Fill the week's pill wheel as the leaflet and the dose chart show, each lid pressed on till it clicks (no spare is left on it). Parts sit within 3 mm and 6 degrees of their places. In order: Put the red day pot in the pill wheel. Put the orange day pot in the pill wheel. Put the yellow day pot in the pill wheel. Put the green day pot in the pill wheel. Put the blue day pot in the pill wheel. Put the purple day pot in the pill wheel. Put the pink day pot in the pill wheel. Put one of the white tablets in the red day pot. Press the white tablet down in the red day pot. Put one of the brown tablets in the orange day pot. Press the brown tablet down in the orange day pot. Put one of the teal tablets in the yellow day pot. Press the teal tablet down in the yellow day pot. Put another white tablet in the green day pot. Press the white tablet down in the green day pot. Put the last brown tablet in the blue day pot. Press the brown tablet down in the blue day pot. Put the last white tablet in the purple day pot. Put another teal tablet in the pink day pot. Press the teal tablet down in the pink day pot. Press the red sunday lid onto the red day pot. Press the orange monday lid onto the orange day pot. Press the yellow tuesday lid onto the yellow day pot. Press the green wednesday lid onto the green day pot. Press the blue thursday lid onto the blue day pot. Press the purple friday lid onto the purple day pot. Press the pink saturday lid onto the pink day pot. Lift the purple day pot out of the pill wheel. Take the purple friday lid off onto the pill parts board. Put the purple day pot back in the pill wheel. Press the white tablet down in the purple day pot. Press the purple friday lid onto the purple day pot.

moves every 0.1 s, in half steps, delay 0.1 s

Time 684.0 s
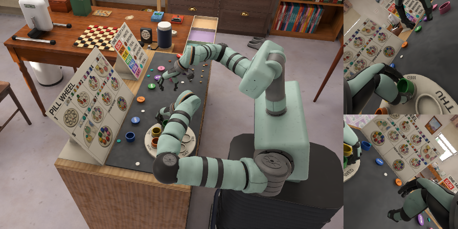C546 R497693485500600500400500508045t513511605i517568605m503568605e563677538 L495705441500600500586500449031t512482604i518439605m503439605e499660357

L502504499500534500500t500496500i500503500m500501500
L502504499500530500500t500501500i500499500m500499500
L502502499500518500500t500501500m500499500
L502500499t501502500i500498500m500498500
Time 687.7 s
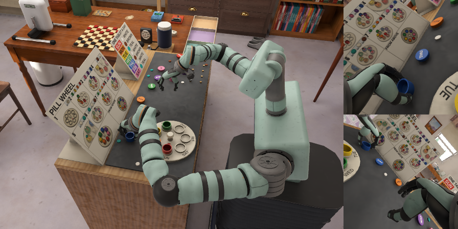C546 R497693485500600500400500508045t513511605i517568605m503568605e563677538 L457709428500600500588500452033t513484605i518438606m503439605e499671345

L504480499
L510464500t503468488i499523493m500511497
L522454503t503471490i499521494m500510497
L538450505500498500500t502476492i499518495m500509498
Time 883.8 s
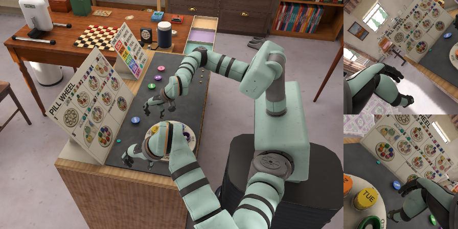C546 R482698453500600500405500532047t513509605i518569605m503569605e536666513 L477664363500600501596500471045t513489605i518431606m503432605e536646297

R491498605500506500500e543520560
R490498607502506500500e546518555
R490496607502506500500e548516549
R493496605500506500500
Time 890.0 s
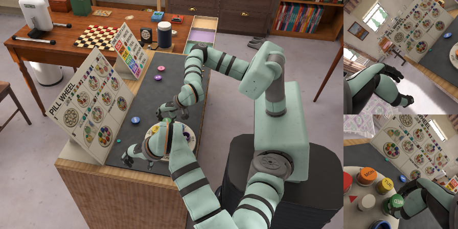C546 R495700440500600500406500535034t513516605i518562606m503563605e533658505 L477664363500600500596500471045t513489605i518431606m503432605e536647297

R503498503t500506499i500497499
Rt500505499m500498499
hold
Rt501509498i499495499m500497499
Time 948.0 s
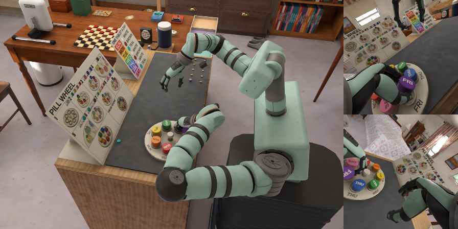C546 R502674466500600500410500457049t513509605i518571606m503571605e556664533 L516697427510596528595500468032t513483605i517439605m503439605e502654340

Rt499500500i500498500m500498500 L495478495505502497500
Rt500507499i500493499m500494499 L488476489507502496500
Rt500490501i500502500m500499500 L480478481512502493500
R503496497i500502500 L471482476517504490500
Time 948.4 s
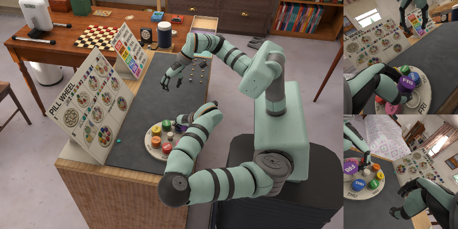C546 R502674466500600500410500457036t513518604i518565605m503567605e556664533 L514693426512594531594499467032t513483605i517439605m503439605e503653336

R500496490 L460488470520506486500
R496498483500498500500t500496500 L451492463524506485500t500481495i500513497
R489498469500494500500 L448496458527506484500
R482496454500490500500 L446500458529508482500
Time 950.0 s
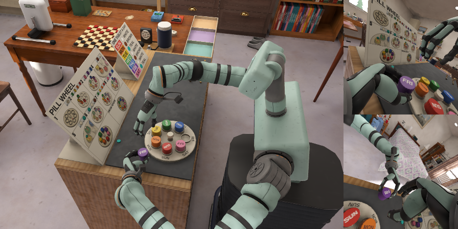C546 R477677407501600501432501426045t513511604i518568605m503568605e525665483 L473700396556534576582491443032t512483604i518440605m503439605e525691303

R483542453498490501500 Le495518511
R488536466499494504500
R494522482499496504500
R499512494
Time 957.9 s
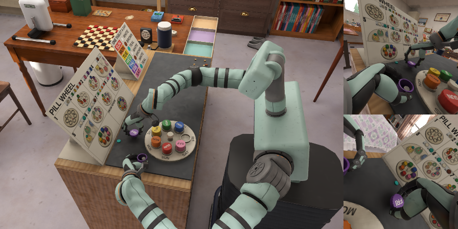C546 R461708431500600500400500498032t512516604i518561605m503561605e527679492 L471707397551553568583493444031t513483605i518440605m502439605e523692305

R501502504500502500500 L503504503495500505500
R503502503 L503500503
R504504501t501518496i500490498m501494498 L501498502497500503500t502474492i500516495m501509497
Rt500506499i500497499m500498499 L501498502t500491498i500506499m500503499
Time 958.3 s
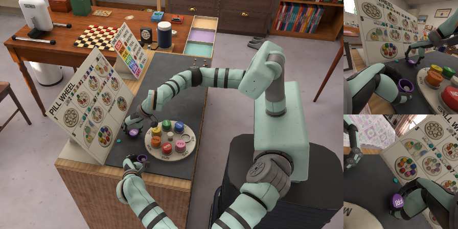C546 R460710433501600500400501501032t512516604i518561605m503561605e527680492 L471709398549557566583494444031t513483605i518440605m502439605e523692305

Rt500499500i500501500m500501500 Lt500501500i500499500m500499500
Rt500499500m500501500 Lt500501500i500499500
Rt500498500i500502500m500502500 Lt500501500i500498500m500498500
Rt500498500i500502500m500502500 Lt500501500i500498500m500498500
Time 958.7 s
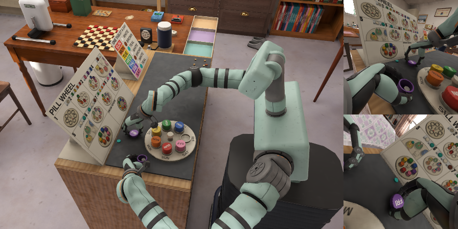C546 R460711433501600500400501501036t512514605i518562605m503563605e527680492 L471709398548558566583494444035t513485605i518438605m503438605e522692305

Rt500495500i500506500m500506500 Lt500506500i500494500m500494500
Ri500506500 Lt500509500i500491500m500491500
Ri500504500 Lt500506500i500493500m501493500
Lm501497500
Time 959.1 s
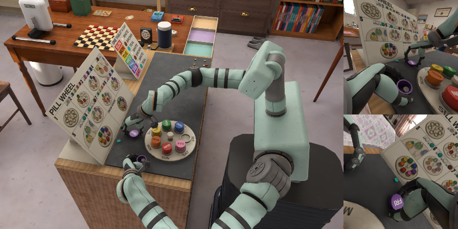C546 R460710433501600500400501501045t512510605i518567605m503567605e527680492 L471709398548558566583494444044t513490605i518433606m502433605e522692305

Rt501500500
hold
Rm501500500 Lt500499500
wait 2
R504492501 L500492498t500506500i500494500m500494500
R504484501 L498486493t500512500i500488500m500488500
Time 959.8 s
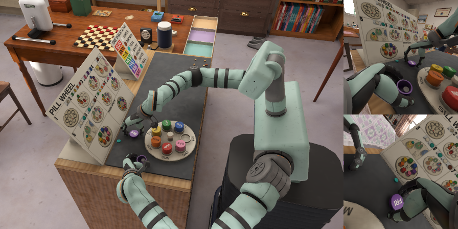C546 R461710433501600500400501501047t513509605i518569605m504569605e527680492 L471709397548558566583494444052t513493605i518428606m503429605e522691305

R502478499 L493480488t500516499i500487500m500483500
R506476493500498502500 L491476485t500514498i500489499m500486500
R508474485500496502500 L495476486498500501500i500492499
R510470478500494500500 L501478488495498503500t500504499
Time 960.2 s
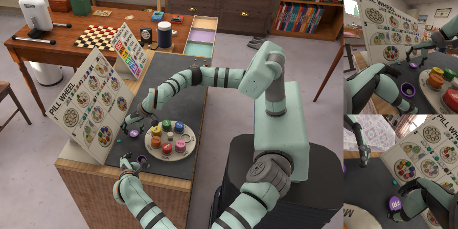C546 R461706431500600500400500500047t513509605i518569605m504569605e527678491 L469705394548558566583494445081t513509603i518413605m503412605e522689304

R514472466500492500500 L502476484491496504500
R516476459500490500500 L502470476486494507500
R520482453500490500500 L500466465479492511500
R521488449500488500500 L500462457474492512500
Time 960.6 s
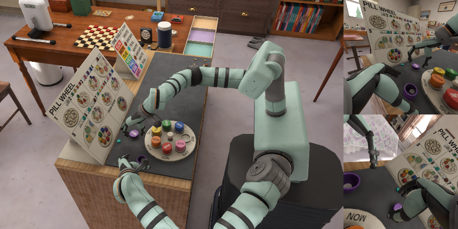C546 R463701423500600500400500494047t513509605i518569605m504569605e526675487 L469701390543565562585493448081t513511603i518413605m503411605e524684302

R521492449500488500500 L502460451472490514500
R519496449498488500500 L501462447469490517500
R519496449498488500500 L501464447467490517500
R521496449500488502500 L499464446467488517500
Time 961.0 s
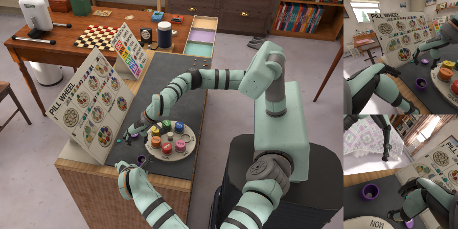C546 R467701412501600500401501485047t513509605i518569605m504569605e524674480 L468694378531582548590492457081t513511603i518413605m503411605e528671297

R520498453500488502500 L499464446467488517500
R516502459500490500500 L501466447467490517500
R514504468500492500500 L501466447467490517500
R513506474498494500500 L500466449468490515500
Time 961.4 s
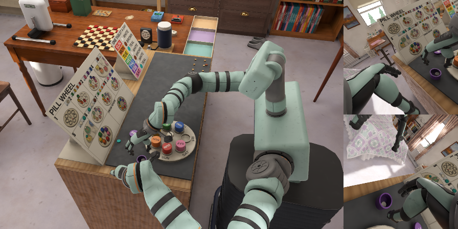C546 R471701402500600501403500477047t513509605i518569605m504569605e524674474 L467687365516594529594494467081t513511603i518413605m503411605e534661294

R508506483498496500500 L502468451469490515500
R506506493 L501472455474490514500
R504502499 L500476465479492511500
L500480473482494508500
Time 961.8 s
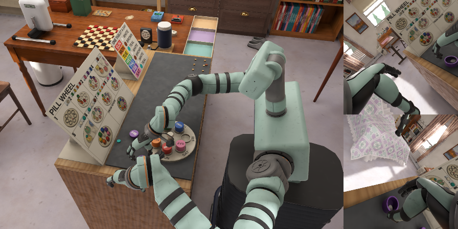C546 R472703398500600500403500474047t513509605i518569605m504569605e524675471 L466681354504600509597498475081t513511603i518413605m503411605e538655293

R501498502 L502486482486496505500
L502492490493498504500
L503494497
hold
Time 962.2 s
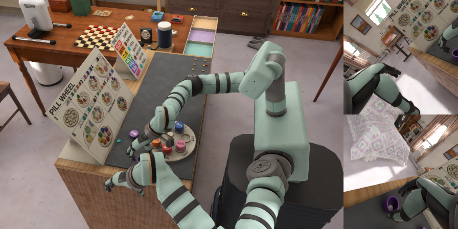C546 R472703398500600500403500474047t513509605i518569605m504569605e524676471 L466679350500600501597500478081t513511603i518413605m503411605e539654293

hold
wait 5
R502512500
R502528500t500503500i500497500m500497500
R502526500t500505500i500495500m500495500
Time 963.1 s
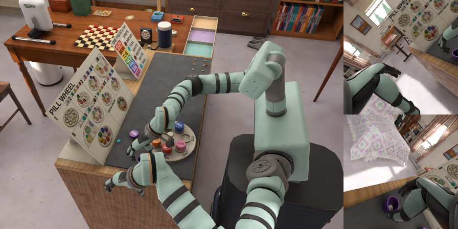C546 R472705398500600500403500474047t513509605i518569605m504569605e524676471 L466679350500600501597500477081t513511603i518413605m503411605e540654293

R502516500i500495500
Rt500505500i500495500m500495500
Rt500504500i500495500m500495500
Rt500504500
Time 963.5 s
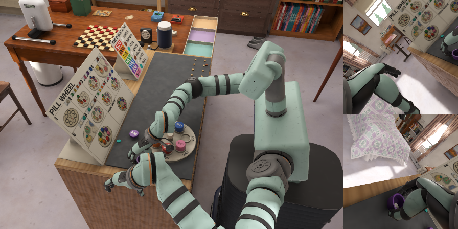C546 R471709398500600500403500474037t513514605i518563605m504564605e524679471 L466679350500600501597500477081t513511603i518413605m503411605e540654293

Rt500501500i499500500m499500500
Rt501516496i499491498m500496498
Rt503531490i499482495m500491497
Rt504537485i500476492m501487496
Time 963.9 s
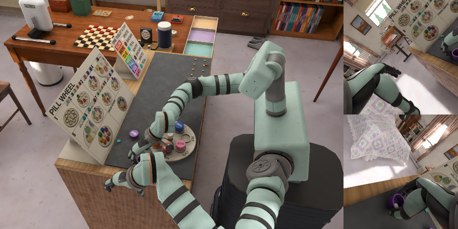C546 R471709398500600500403500474033t513516605i517561605m503562605e524679471 L466679350500600501597500477081t513511603i518413605m503411605e540654293

Rt503532487i500478492m500488496
Rt502530489i499478493m500487496
Rt502526491i498481494m500489497
Rt502521494i498485496m500491498
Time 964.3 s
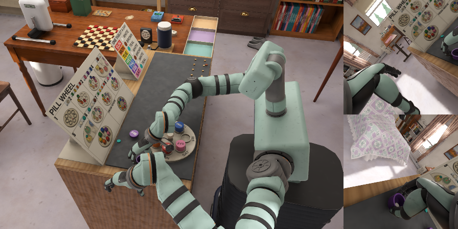C546 R471709398500600500403500474029t513519604i519560605m503561605e524679471 L466679350500600501597500477081t513511603i518413605m503411605e540654293

R505484503t502515497i499490498m501494499
R507462504t501510498i499493499m500495499
R514446510500498500500t501508499i499494499m500496499
R527438517t501506499i499496499m500497499
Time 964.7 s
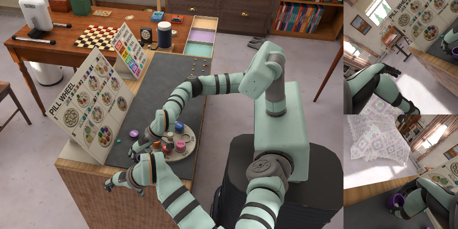C546 R472706398500600500403500474031t513517604i518560605m503561605e524677471 L466679350500600501597500477081t513511603i518413605m503411605e540654293

R541438525500498500500t501506499
R555444534500498500500t501510498i500495499m501496499
R570458544500498500500t501514497i500492498m501495499
R580470551500496498500t501519495i500489497m500493498
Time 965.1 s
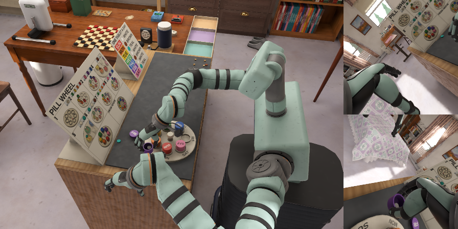C546 R480693403500600500404499472032t513516604i518560605m503561605e524670478 L466679350500600501597500477081t513511603i518413605m503411605e540654293

R588482554500496498500t501521495i499487497
R591492557500496498500
R588504554501496496500e520496562
R581514549501496496500t502519495i500488497e520504554
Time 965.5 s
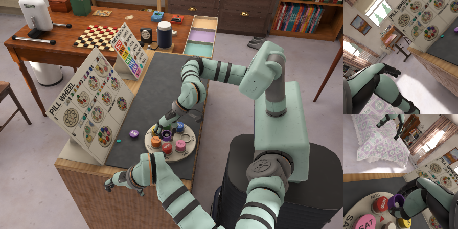C546 R498690415498600499405498470030t513517604i518560605m503561605e527666494 L466679350500600501597500477081t513511603i518413605m503411605e540654293

R568524541t501517496i500489497e520510546
R553534534t501515497i500491498m501494498
R537540524502498499500t501514497
R523538514t501513497i499492498m501495498
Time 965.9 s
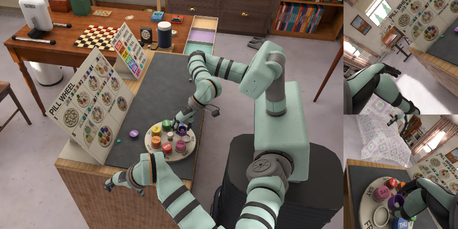C546 R513696425499600500405499468031t513517604i518560605m503561605e532669506 L466679350500600501597500477081t513511603i518413605m503411605e540653293

R513528507m500495499
R507516504i499493499
R504506501500500498500t501515497i500492498
Rt501517496i500490498m500494498
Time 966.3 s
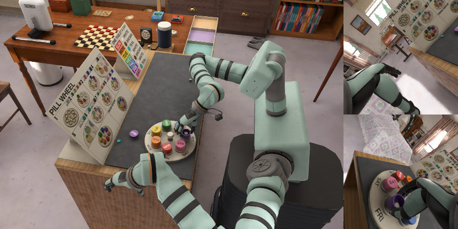C546 R515702426499600500406500467031t513517604i518560605m503561605e532672507 L466679350500600501597500477081t513511603i518413605m503411605e540654293

Rt501516497
hold
Rt501515497i499491498
hold
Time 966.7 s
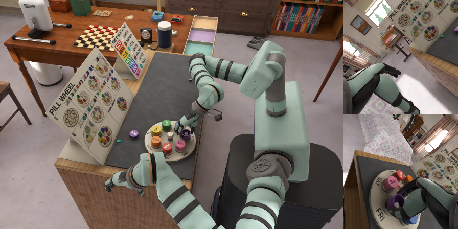C546 R515702426500600500406500467031t513517604i518560605m503561605e532672506 L466679350500600501597500477081t513511603i518413605m503411605e540653293

Rt501514497i499492498m501495499
Rt501513497
Ri500493499
Rt501512498
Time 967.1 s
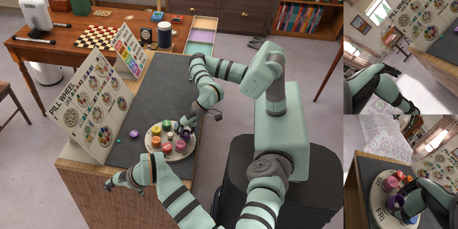C546 R515702426500600500406500467031t513517605i518560605m504561605e532672506 L466679350500600501597500477081t513511603i518413605m503411605e540654293

Rt501513497
Ri499492498
Rt501512497
hold
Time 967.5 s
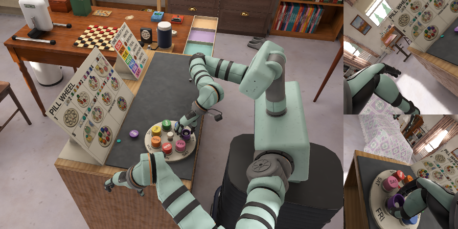C546 R515702426500600500406500467031t513517604i518560605m504561605e532672506 L466679350500600501597500477081t513511603i518413605m503411605e540654293

Rt501513497
Rt502516497i500491498m500494498
Rt502518496i500490497
hold
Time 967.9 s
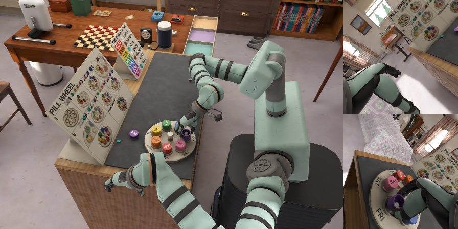C546 R515702426500600500406500467031t513517604i518560605m504561605e532672506 L466679350500600501597500477081t513511603i518413605m503411605e540654293

hold
hold
Rt502519496i499489498m500493498
Rt502520495i499489497
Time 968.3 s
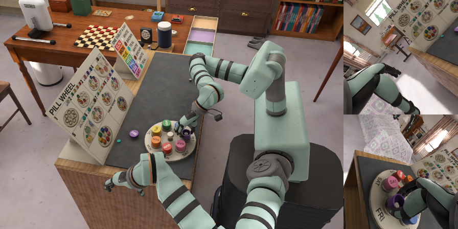C546 R515702426500600500406500467031t513517604i518559605m504560605e532672506 L466679350500600501597500477081t513511603i518413605m503411605e540654293

hold
Rt501518496i499489497
Rt501517496i499490498m500494498
Rt501516496
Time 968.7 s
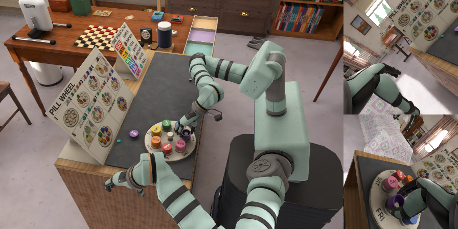C546 R515702426500600500406500467030t513517604i518560605m503560605e532672506 L466679350500600501597500477081t513511603i518413605m503411605e540654293

Rt501515497i500491498
Rt501514497i500491498m501495498
Ri500492498
Rt501513497
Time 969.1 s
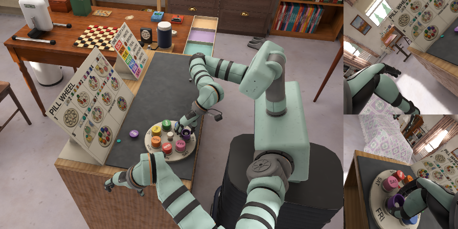C546 R515702426500600500406500467031t513517604i518560605m503560605e532672506 L466679350500600501597500477081t513511603i518413605m503411605e540654293

Rt501514497
R504498501t501515497i499491498m500494499
R502504500500508500500t501517496i499490497
R500510500500518500500t501518496i499489497m500493498
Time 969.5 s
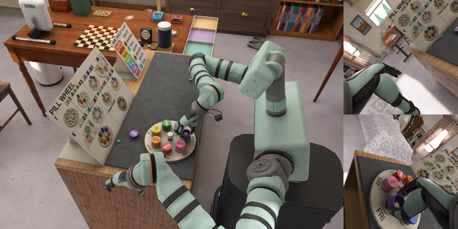C546 R516703426500600500405500468031t513517604i518560605m504561605e532672506 L466679350500600501597500477081t513511603i518413605m503411605e540654293

R500510500498528501500
R502504500500534502500t501517496i500490498
R502500500500538500500m500494498e488462472
R502500500500538500500t501513498i500493499m500496499
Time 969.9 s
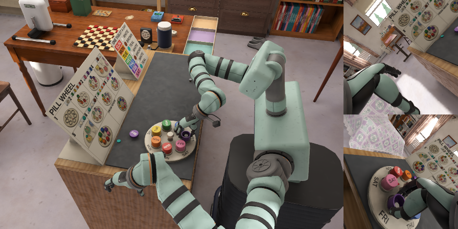C546 R515705426500600500401500490031t513517604i518560605m503560605e531666503 L466679350500600501597500478081t513511603i518413605m503411605e540654293

R501502502500534500500t500504500i500497500m500498500
R501502502500530500500t500499500i499500500m500501500
R502502500500518500500t500499500i499501500m500501500
R504500501t500499500i499502500m500502500
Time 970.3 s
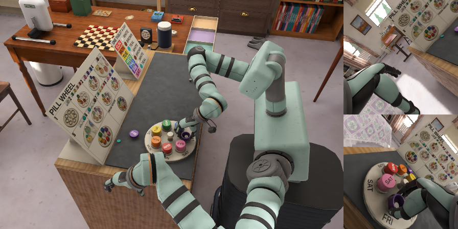C546 R515706426500600500401500515034t513515605i517561605m503562605e529656496 L466679350500600501597500478081t513511603i518413605m503411605e539654293

Rt500498500i500503500m500503500
Rt500495500i500506500m500506500
R502498500
Rt500497500
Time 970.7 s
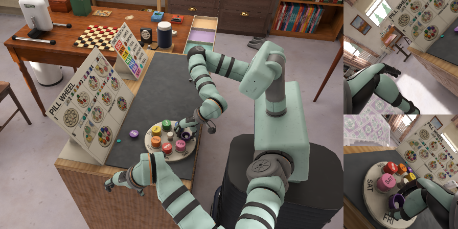C546 R515706426500600500401500515041t513512605i517565605m503566605e529656496 L466679350500600501597500477081t513511603i518413605m503411605e539654293

hold
Ri501501500
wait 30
R501490502
R501484502
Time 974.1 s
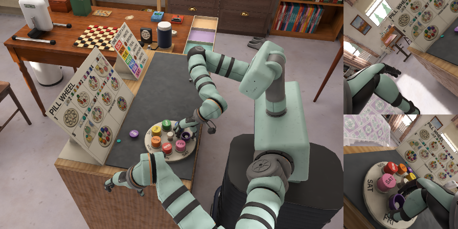C546 R515707426500600500401500515045t513510605i518568605m503568605e529656495 L466679350500600501597500477081t513511603i518413605m503411605e540654293

R504478501
R504472501
R504470501
R501472502500500502500
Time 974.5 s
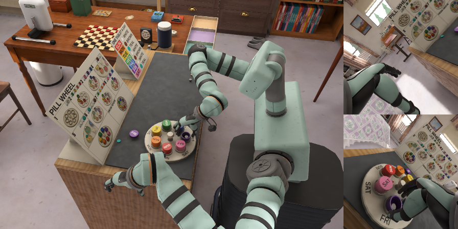C546 R515702426500600500401500515045t513510605i518568605m503568605e530653496 L466679350500600501597500477081t513511603i518413605m503411605e540654293

R490478506501502506500e501502502
R479486511503506513500
R476490515502506515500
R476488515502506515500
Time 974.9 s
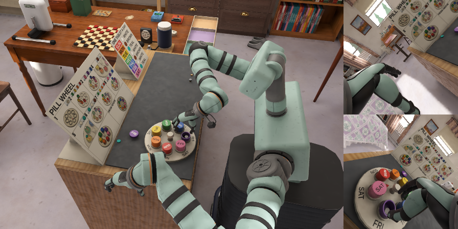C546 R512698427495600501402495517045t513510605i518568605m503568605e531651496 L466679350500600501597500477081t513511603i518413605m503411605e540654293

R476488513502506515500
R479488511502506515500
R487492509
R497496503501502504500
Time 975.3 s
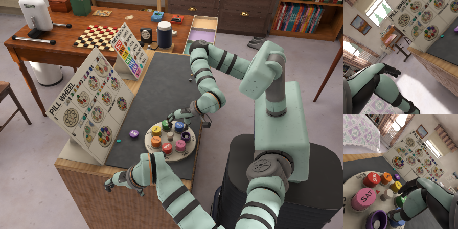C546 R506696430484599504404484522045t513510605i518568605m503568605e531649497 L466679350500600501597500477081t513511603i518413605m503411605e540654293

hold
hold
hold
hold
hold
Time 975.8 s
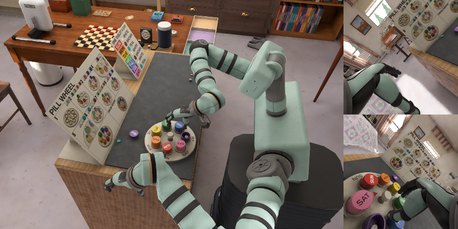C546 R505696430483598504404482522045t513510605i518568605m503568605e531649497 L466679350500600501597500477081t513511603i518413605m503411605e540654293

hold
Rt500498500i499504500m500495498
Rt500491501i498511501m501482489
Rt500484500i496517500m501472473
Rt500482498i496517498m502476466
Rm501486472
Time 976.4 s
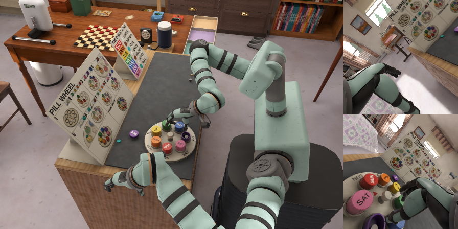C546 R505696430483598504404482522052t513499605i515582606m504545588e531649497 L466679350500600501597500477081t513511603i518413605m503411605e540654293

Rt500493498
Ri499502499m500498494
Rm500499495
Rm500500496
